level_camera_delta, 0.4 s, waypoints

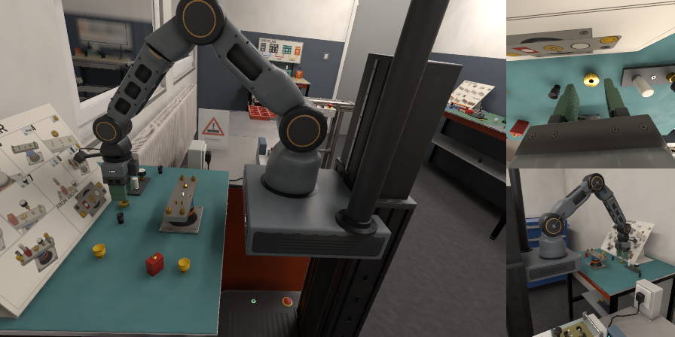R -327 427 651, 0 100 0, -14 0 99, 43. Base. Camera 480, 4 44 90, 99 -10 0

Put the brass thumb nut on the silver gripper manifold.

R500536501500500500493 B500500500
